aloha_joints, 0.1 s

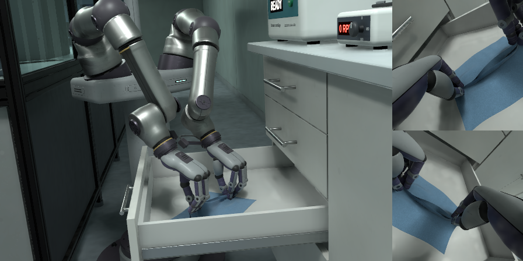R joints 11 76 87 -12 -17 -28, 600 -229 521, 0 0 -100, 92 39 0, 0, tips 17 43 137, 23 56 138, 6 53 137, -12 53 134. L joints -25 99 57 88 -40 -62, 550 -72 490, 0 0 -100, -96 -29 0, 0, tips 16 -39 138, 23 -55 138, 5 -55 138, -12 -53 134. Camera 1449 -838 960, -78 58 -23, 61 79 -7
[-0.436, 1.722, 0.996, 1.534, -0.690, -1.077, 0.00, 0.016, -0.039, 0.138, 0.023, -0.055, 0.138, 0.005, -0.055, 0.138, -0.012, -0.053, 0.134, 0.197, 1.328, 1.517, -0.206, -0.298, -0.492, 0.00, 0.017, 0.043, 0.137, 0.023, 0.056, 0.138, 0.006, 0.053, 0.137, -0.012, 0.053, 0.134]

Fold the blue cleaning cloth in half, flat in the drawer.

[-0.436, 1.730, 0.992, 1.525, -0.694, -1.069, 0.00, 0.018, -0.062, 0.130, 0.022, -0.044, 0.133, 0.005, -0.048, 0.134, -0.012, -0.053, 0.134, 0.197, 1.329, 1.517, -0.206, -0.298, -0.492, 0.00, 0.021, 0.077, 0.122, 0.021, 0.036, 0.129, 0.005, 0.044, 0.132, -0.012, 0.053, 0.134]
